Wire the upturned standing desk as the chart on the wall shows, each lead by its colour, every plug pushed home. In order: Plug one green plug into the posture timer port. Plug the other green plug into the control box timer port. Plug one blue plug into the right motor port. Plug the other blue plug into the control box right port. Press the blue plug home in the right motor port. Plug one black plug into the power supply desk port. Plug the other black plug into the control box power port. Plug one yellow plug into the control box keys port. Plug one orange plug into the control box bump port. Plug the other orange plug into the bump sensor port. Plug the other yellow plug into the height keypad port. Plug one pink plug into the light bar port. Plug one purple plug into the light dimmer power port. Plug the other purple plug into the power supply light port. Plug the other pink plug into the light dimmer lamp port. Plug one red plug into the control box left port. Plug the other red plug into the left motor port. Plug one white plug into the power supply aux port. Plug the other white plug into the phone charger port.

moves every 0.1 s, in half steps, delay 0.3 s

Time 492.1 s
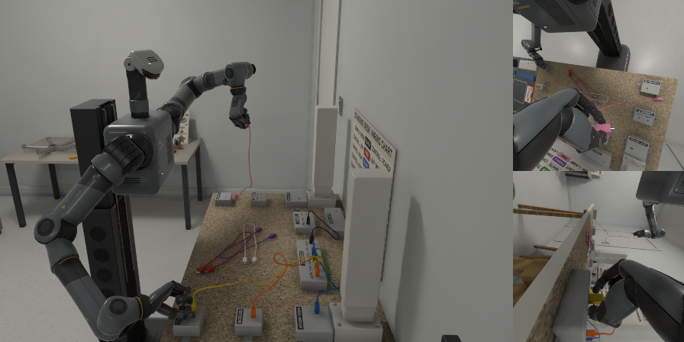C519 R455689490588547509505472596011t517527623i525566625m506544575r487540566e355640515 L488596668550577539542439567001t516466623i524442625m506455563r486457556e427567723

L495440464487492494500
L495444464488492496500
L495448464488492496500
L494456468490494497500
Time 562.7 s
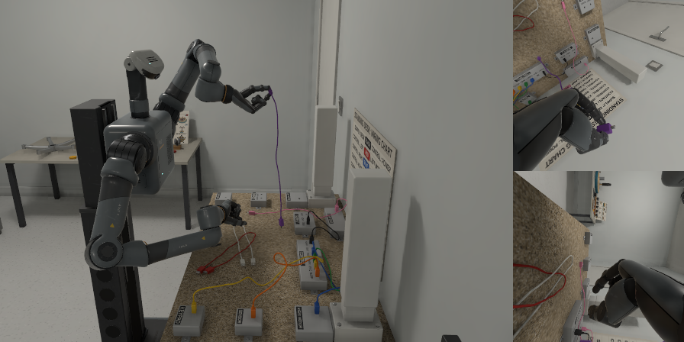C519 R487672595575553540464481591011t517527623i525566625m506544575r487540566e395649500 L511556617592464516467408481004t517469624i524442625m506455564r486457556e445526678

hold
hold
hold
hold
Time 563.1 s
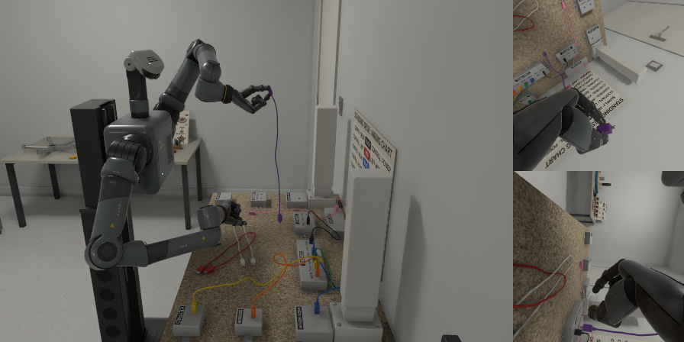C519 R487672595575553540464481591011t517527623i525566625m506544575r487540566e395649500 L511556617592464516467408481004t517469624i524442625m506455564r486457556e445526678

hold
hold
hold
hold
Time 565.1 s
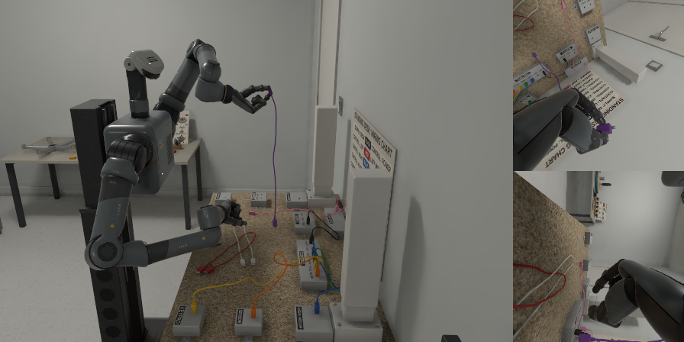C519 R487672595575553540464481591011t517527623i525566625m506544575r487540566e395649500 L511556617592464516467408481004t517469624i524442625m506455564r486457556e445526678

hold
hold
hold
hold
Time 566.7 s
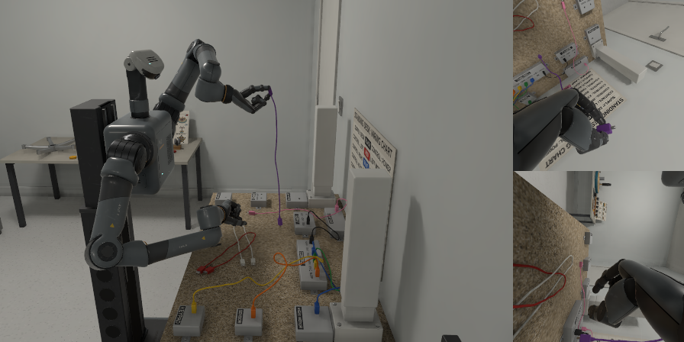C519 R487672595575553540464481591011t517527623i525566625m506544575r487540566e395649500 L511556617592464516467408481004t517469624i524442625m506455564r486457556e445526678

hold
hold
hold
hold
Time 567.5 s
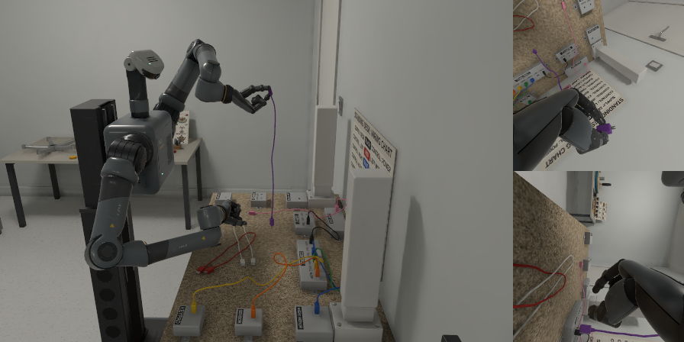C519 R487672595575553540464481591011t517527623i525566625m506544575r487540566e395649500 L511556617592464516467408481004t517469624i524442625m506455564r486457556e445526678

hold
hold
hold
hold
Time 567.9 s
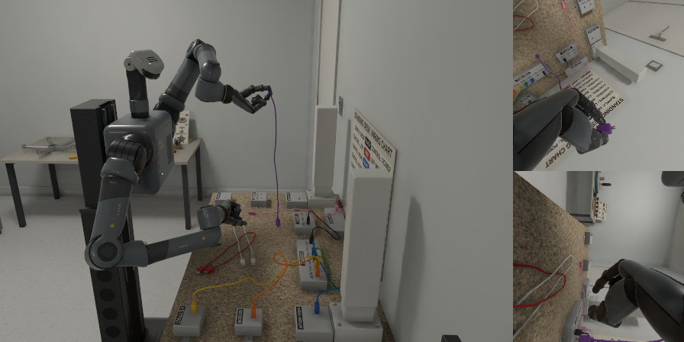C519 R487672595575553540464481591011t517527623i525566625m506544575r487540566e395649500 L511556617592464516467408481004t517469624i524442625m506455564r486457556e445526678

hold
hold
hold
hold
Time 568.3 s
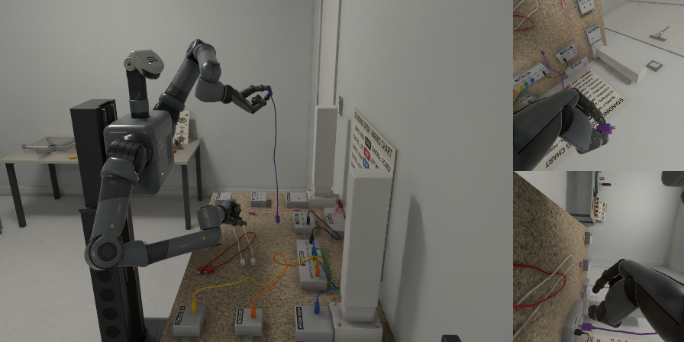C519 R487672595575553540464481591011t517527623i525566625m506544575r487540566e395649500 L511556617592464516467408481004t517469624i524442625m506455564r486457556e445526678

hold
hold
hold
hold
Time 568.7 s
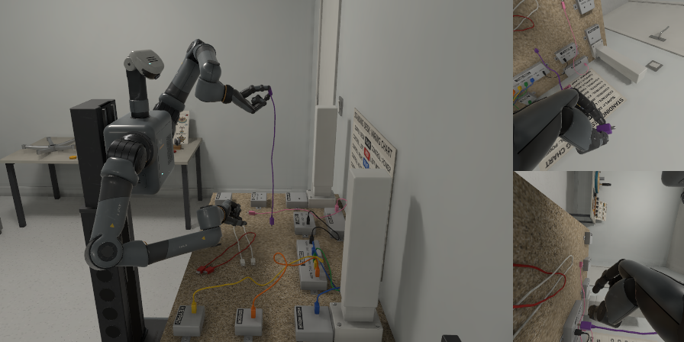C519 R487672595575553540464481591011t517527623i525566625m506544575r487540566e395649500 L511556617592464516467408481004t517469624i524442625m506455564r486457556e445526678

hold
hold
hold
hold
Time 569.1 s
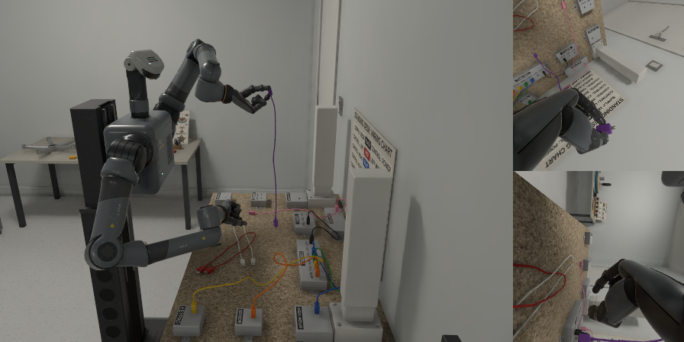C519 R487672595575553540464481591011t517527623i525566625m506544575r487540566e395649500 L511556617592464516467408481004t517469624i524442625m506455564r486457556e445526678

hold
hold
hold
hold
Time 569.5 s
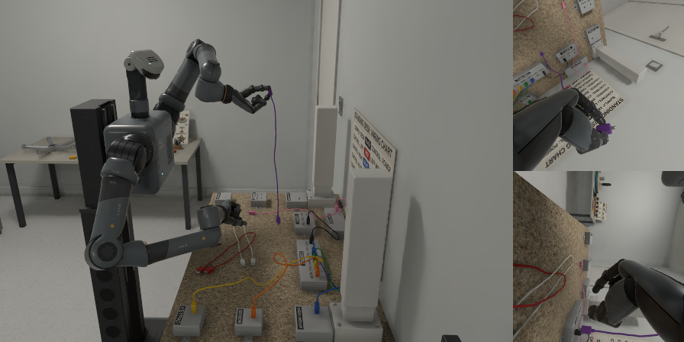C519 R487672595575553540464481591011t517527623i525566625m506544575r487540566e395649500 L511556617592464516467408481004t517469624i524442625m506455564r486457556e445526678

hold
hold
hold
hold
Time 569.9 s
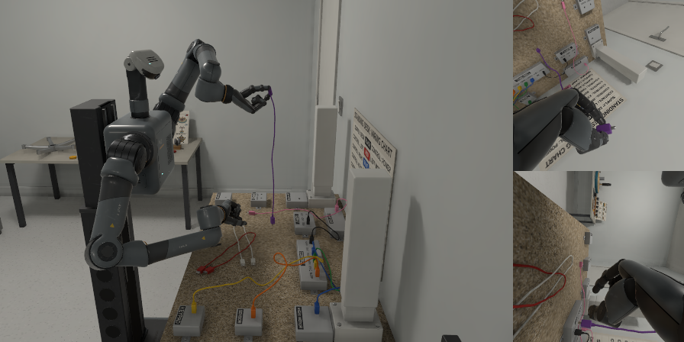C519 R487672595575553540464481591011t517527623i525566625m506544575r487540566e395649500 L511556617592464516467408481004t517469624i524442625m506455564r486457556e445526678

hold
hold
hold
hold
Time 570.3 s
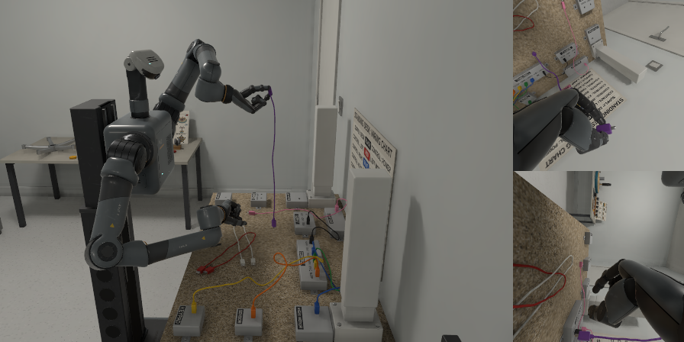C519 R487672595575553540464481591011t517527623i525566625m506544575r487540566e395649500 L511556617592464516467408481004t517469624i524442625m506455564r486457556e445526678

hold
hold
hold
hold
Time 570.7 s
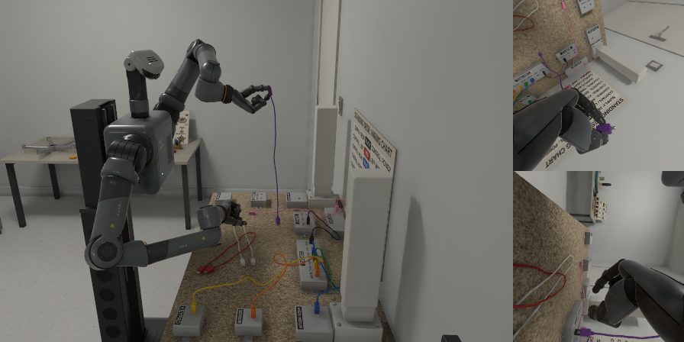C519 R487672595575553540464481591011t517527623i525566625m506544575r487540566e395649500 L511556617592464516467408481004t517469624i524442625m506455564r486457556e445526678

hold
hold
hold
hold
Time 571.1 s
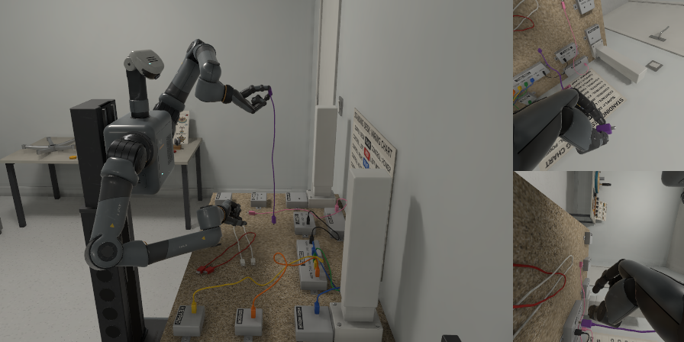C519 R487672595575553540464481591011t517527623i525566625m506544575r487540566e395649500 L511556617592464516467408481004t517469624i524442625m506455564r486457556e445526678

hold
hold
hold
hold
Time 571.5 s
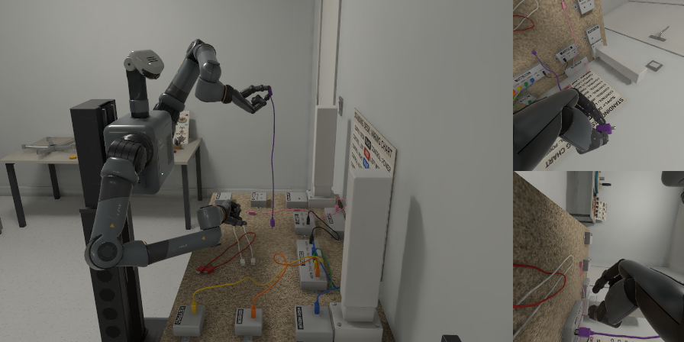C519 R487672595575553540464481591011t517527623i525566625m506544575r487540566e395649500 L511556617592464516467408481004t517469624i524442625m506455564r486457556e445526678

hold
hold
hold
hold
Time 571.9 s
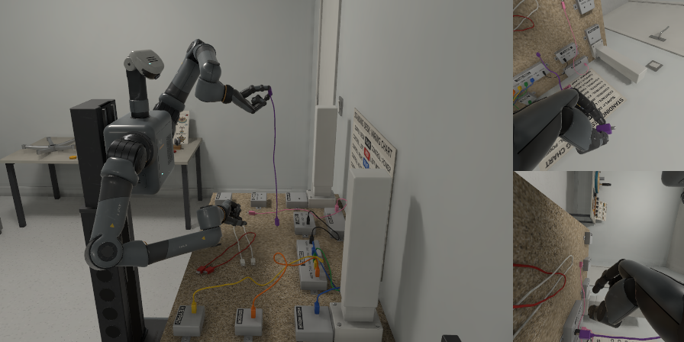C519 R487672595575553540464481591011t517527623i525566625m506544575r487540566e395649500 L511556617592464516467408481004t517469624i524442625m506455564r486457556e445526678

hold
hold
hold
hold
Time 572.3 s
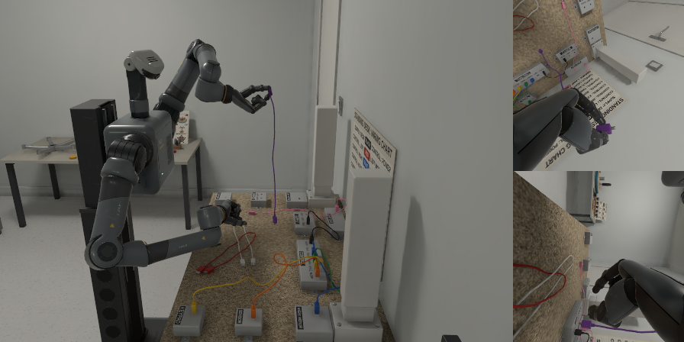C519 R487672595575553540464481591011t517527623i525566625m506544575r487540566e395649500 L511556617592464516467408481004t517469624i524442625m506455564r486457556e445526678

hold
hold
hold
hold
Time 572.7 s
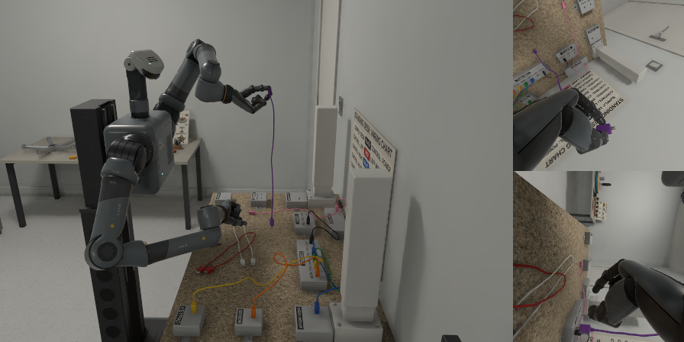C519 R487672595575553540464481591011t517527623i525566625m506544575r487540566e395649500 L511556617592464516467408481004t517469624i524442625m506455564r486457556e445526678

hold
hold
hold
hold
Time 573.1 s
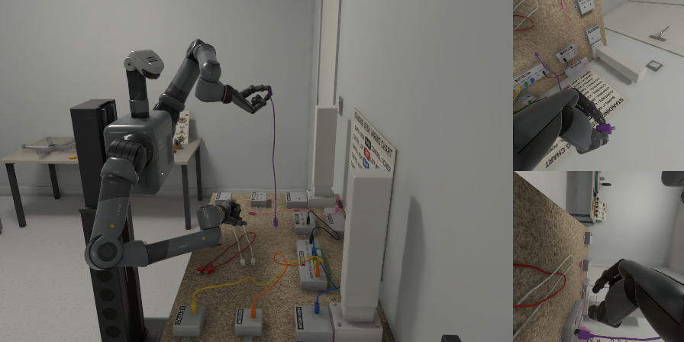C519 R487672595575553540464481591011t517527623i525566625m506544575r487540566e395649500 L511556617592464516467408481004t517469624i524442625m506455564r486457556e445526678

hold
hold
hold
hold
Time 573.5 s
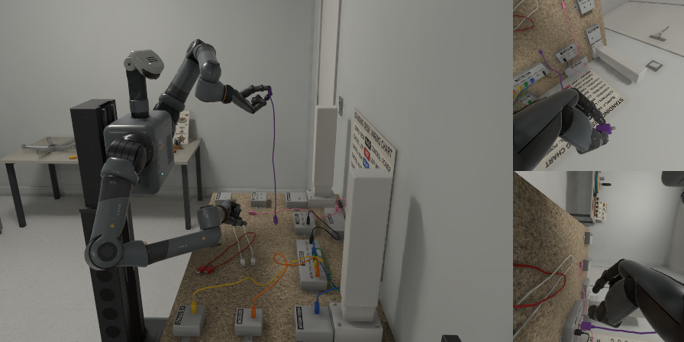C519 R487672595575553540464481591011t517527623i525566625m506544575r487540566e395649500 L511556617592464516467408481004t517469624i524442625m506455564r486457556e445526678

hold
hold
hold
hold
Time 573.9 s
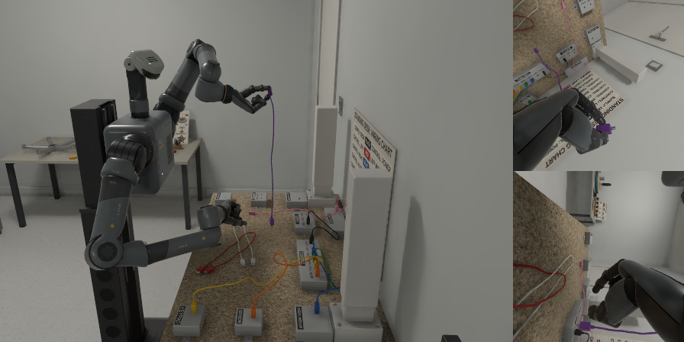C519 R487672595575553540464481591011t517527623i525566625m506544575r487540566e395649500 L511556617592464516467408481004t517469624i524442625m506455564r486457556e445526678

hold
hold
hold
hold
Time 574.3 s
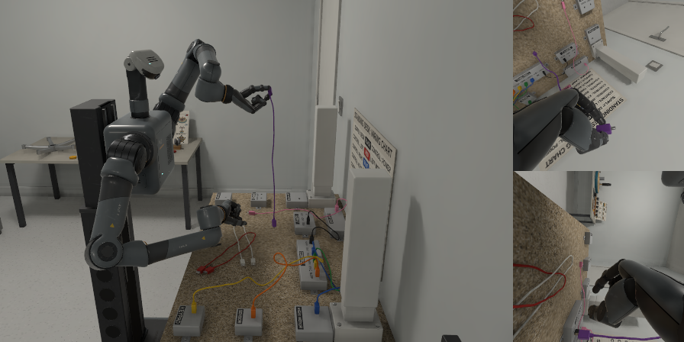C519 R487672595575553540464481591011t517527623i525566625m506544575r487540566e395649500 L511556617592464516467408481004t517469624i524442625m506455564r486457556e445526678

hold
hold
hold
hold
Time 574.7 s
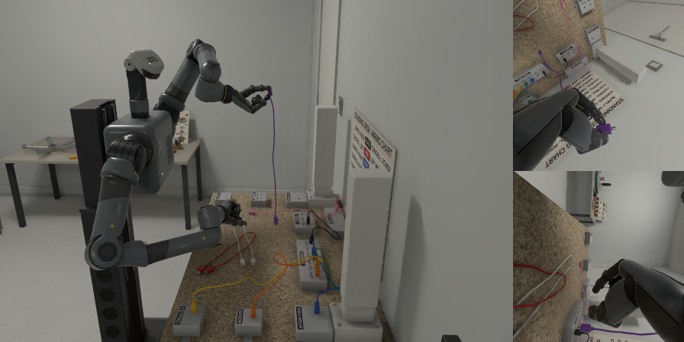C519 R487672595575553540464481591011t517527623i525566625m506544575r487540566e395649500 L511556617592464516467408481004t517469624i524442625m506455564r486457556e445526678

hold
hold
hold
hold
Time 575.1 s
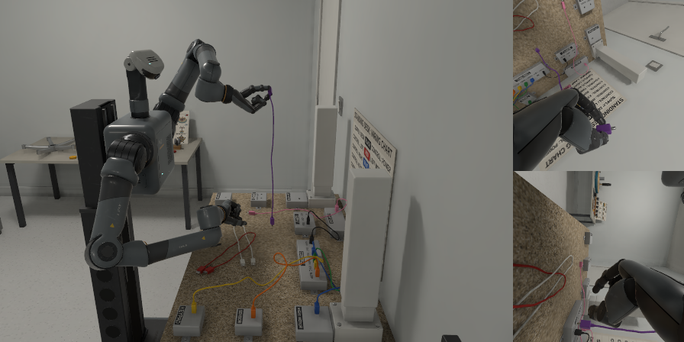C519 R487672595575553540464481591011t517527623i525566625m506544575r487540566e395649500 L511556617592464516467408481004t517469624i524442625m506455564r486457556e445526678

hold
hold
hold
hold
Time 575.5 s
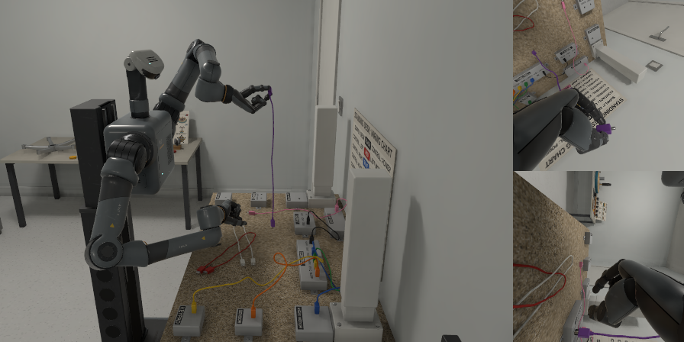C519 R487672595575553540464481591011t517527623i525566625m506544575r487540566e395649500 L511556617592464516467408481004t517469624i524442625m506455564r486457556e445526678

hold
hold
hold
hold
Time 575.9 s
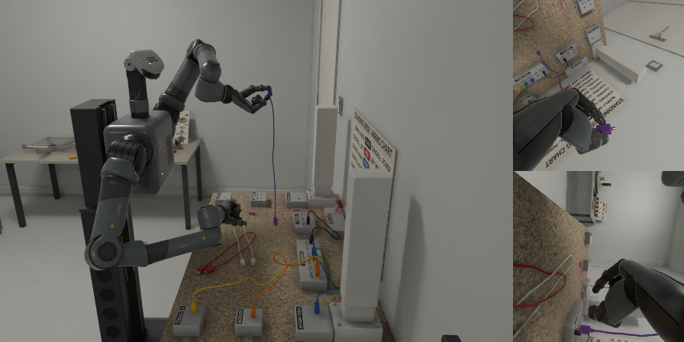C519 R487672595575553540464481591011t517527623i525566625m506544575r487540566e395649500 L511556617592464516467408481004t517469624i524442625m506455564r486457556e445526678

hold
hold
hold
hold
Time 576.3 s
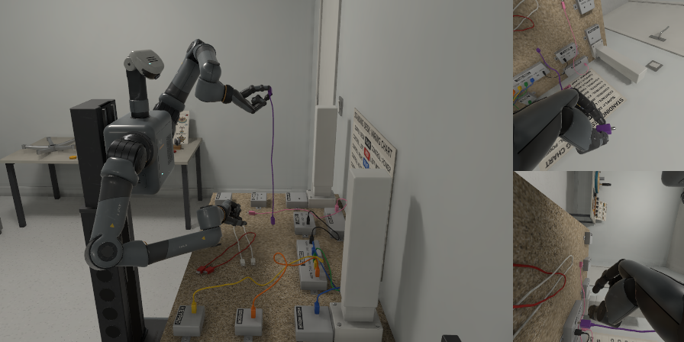C519 R487672595575553540464481591011t517527623i525566625m506544575r487540566e395649500 L511556617592464516467408481004t517469624i524442625m506455564r486457556e445526678

hold
hold
hold
hold
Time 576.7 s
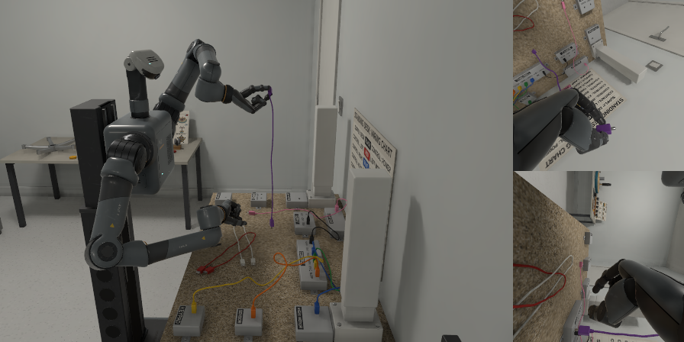C519 R487672595575553540464481591011t517527623i525566625m506544575r487540566e395649500 L511556617592464516467408481004t517469624i524442625m506455564r486457556e445526678

hold
hold
hold
hold
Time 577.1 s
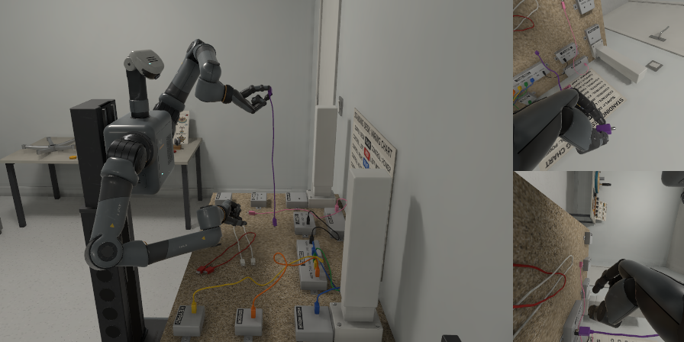C519 R487672595575553540464481591011t517527623i525566625m506544575r487540566e395649500 L511556617592464516467408481004t517469624i524442625m506455564r486457556e445526678

hold
hold
hold
hold
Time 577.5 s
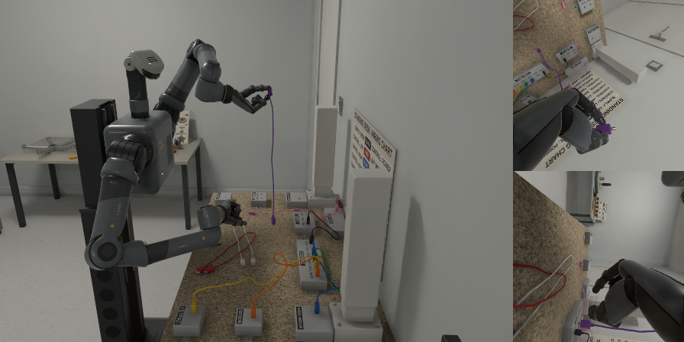C519 R487672595575553540464481591011t517527623i525566625m506544575r487540566e395649500 L511556617592464516467408481004t517469624i524442625m506455564r486457556e445526678

hold
hold
hold
hold
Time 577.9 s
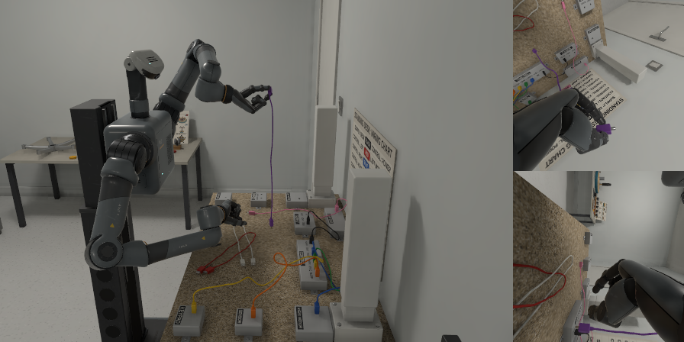C519 R487672595575553540464481591011t517527623i525566625m506544575r487540566e395649500 L511556617592464516467408481004t517469624i524442625m506455564r486457556e445526678

hold
hold
hold
hold
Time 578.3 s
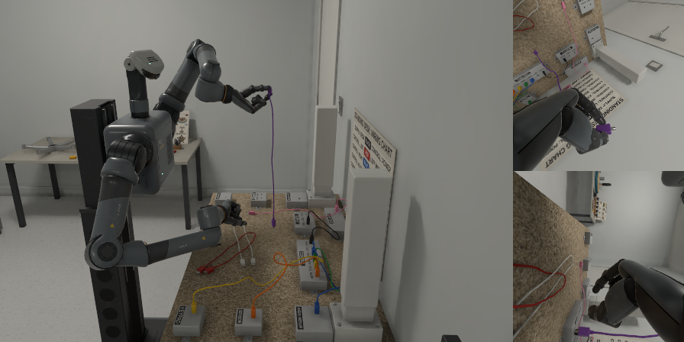C519 R487672595575553540464481591011t517527623i525566625m506544575r487540566e395649500 L511556617592464516467408481004t517469624i524442625m506455564r486457556e445526678

hold
hold
hold
hold
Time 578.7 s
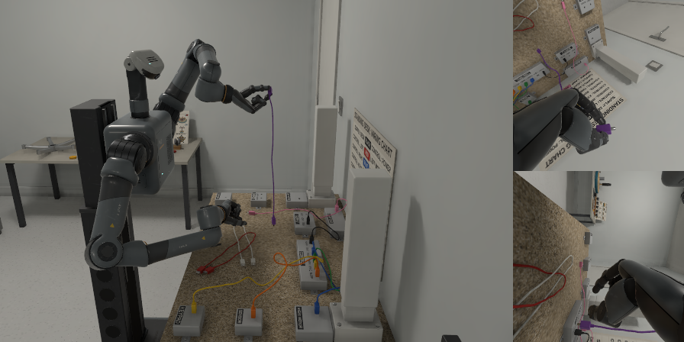C519 R487672595575553540464481591011t517527623i525566625m506544575r487540566e395649500 L511556617592464516467408481004t517469624i524442625m506455564r486457556e445526678

hold
hold
hold
hold
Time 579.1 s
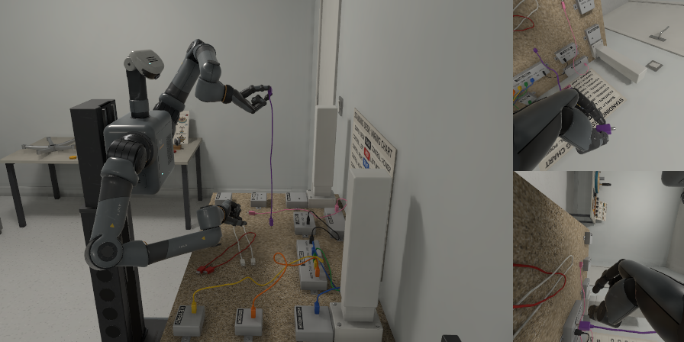C519 R487672595575553540464481591011t517527623i525566625m506544575r487540566e395649500 L511556617592464516467408481004t517469624i524442625m506455564r486457556e445526678

hold
hold
hold
hold
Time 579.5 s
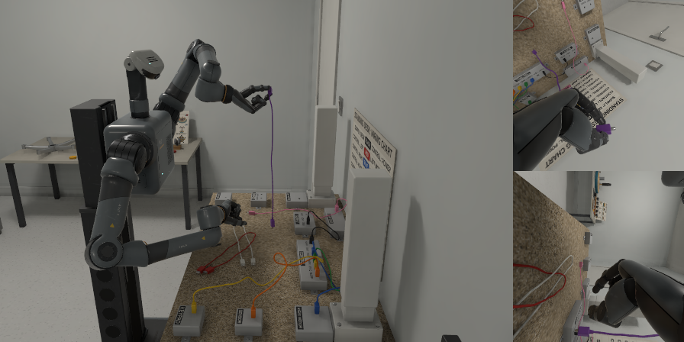C519 R487672595575553540464481591011t517527623i525566625m506544575r487540566e395649500 L511556617592464516467408481004t517469624i524442625m506455564r486457556e445526678

hold
hold
hold
hold
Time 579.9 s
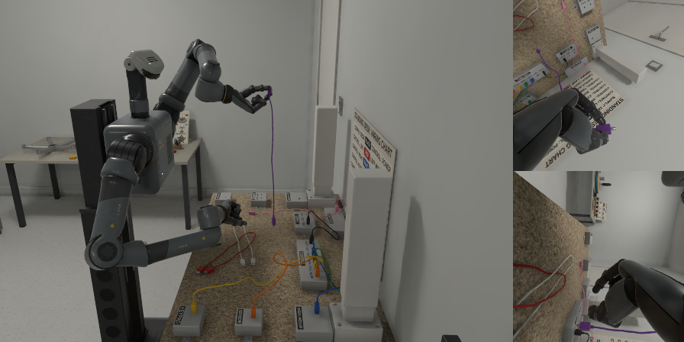C519 R487672595575553540464481591011t517527623i525566625m506544575r487540566e395649500 L511556617592464516467408481004t517469624i524442625m506455564r486457556e445526678

hold
hold
hold
hold
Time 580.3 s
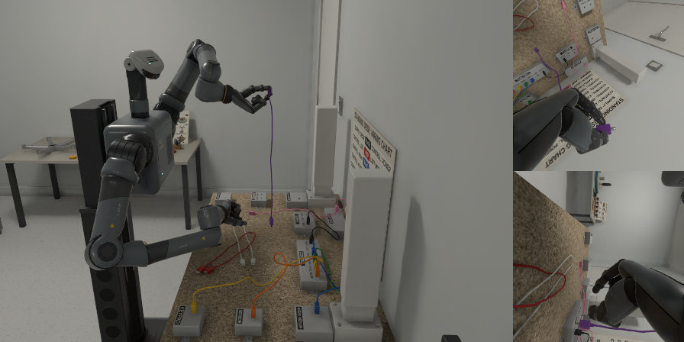C519 R487672595575553540464481591011t517527623i525566625m506544575r487540566e395649500 L511556617592464516467408481004t517469624i524442625m506455564r486457556e445526678

hold
hold
hold
hold
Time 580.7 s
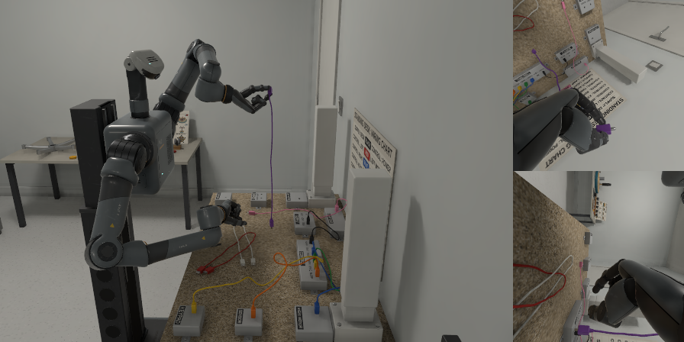C519 R487672595575553540464481591011t517527623i525566625m506544575r487540566e395649500 L511556617592464516467408481004t517469624i524442625m506455564r486457556e445526678

hold
hold
hold
hold
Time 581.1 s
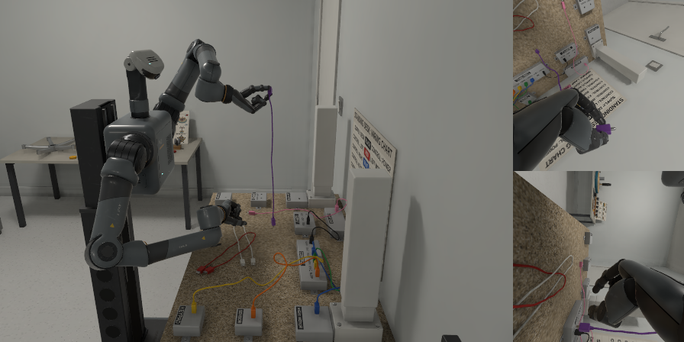C519 R487672595575553540464481591011t517527623i525566625m506544575r487540566e395649500 L511556617592464516467408481004t517469624i524442625m506455564r486457556e445526678

hold
hold
hold
hold
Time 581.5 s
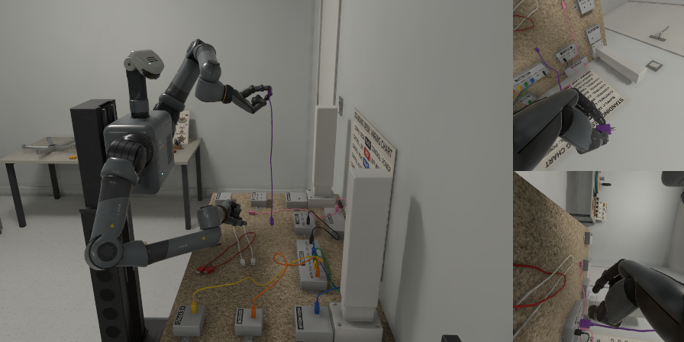C519 R487672595575553540464481591011t517527623i525566625m506544575r487540566e395649500 L511556617592464516467408481004t517469624i524442625m506455564r486457556e445526678

hold
hold
hold
hold
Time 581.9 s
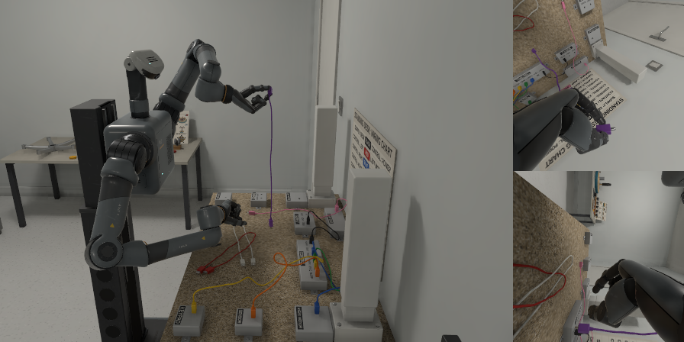C519 R487672595575553540464481591011t517527623i525566625m506544575r487540566e395649500 L511556617592464516467408481004t517469624i524442625m506455564r486457556e445526678

hold
hold
hold
hold
